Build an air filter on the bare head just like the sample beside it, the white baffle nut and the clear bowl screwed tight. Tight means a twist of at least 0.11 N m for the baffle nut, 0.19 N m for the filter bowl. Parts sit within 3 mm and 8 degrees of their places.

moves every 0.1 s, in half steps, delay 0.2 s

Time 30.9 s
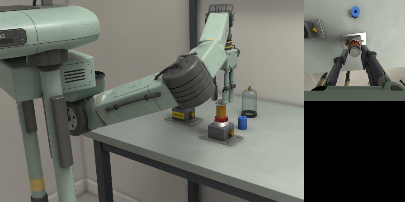C517 R551590554500600500577500437037e520557474

R500500500498388501500e502504499
R500500500500384500500e503504501
R500500500500384500500e497494499
R500500500498388501500e500500500
R500500500498386501500e498496501
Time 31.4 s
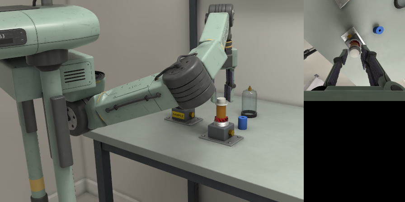C517 R551590554500600500590500544037e520557474

R502502499500386500500e502506499
R501500497500386500500e500500500
R500500500498394501481e500500500
R500500500498432501500
R500500500500470500500e500500500
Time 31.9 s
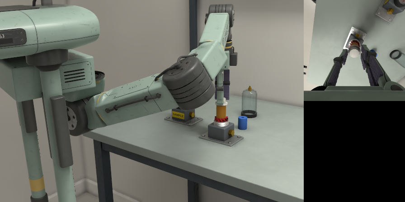C517 R551590554500600500517500599037e520557474

hold
hold
hold
hold
R500500500500500500504
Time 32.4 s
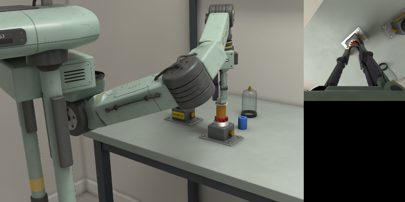C517 R551590554500600500485500599025e520557474

hold
hold
R498500501500548500500
R498500501500594500500
R498500501500610500500
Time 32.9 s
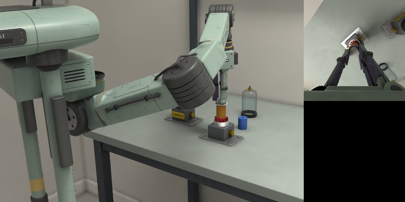C517 R551590554500600500489500599025e519555474

R498500501500610500500
R498500501502614499500e485476500
R500500500502616499500e499502498
R500500500502612499500e502504499
R498500501502612499500e500500500
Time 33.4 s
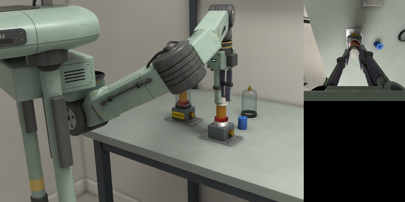C517 R551590554500600500573500569025e515548474

R498500501502614499500e502502499
R498500501500614500500e498496501
R498500501500616500500e500502500
R498500501499614498500e500500500
R498500501500614500500e500500500
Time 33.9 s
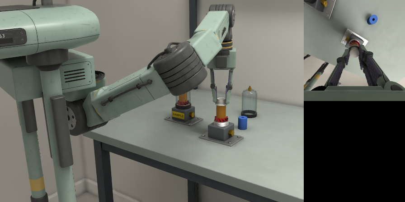C517 R551590554500600500596500473025e515548474

R498500501500614500500e500500500
R498500501500612500500e497496499
R498500501502612499500e502502499
R498500501502614499500e500500500
R498500501500614500500e500500500
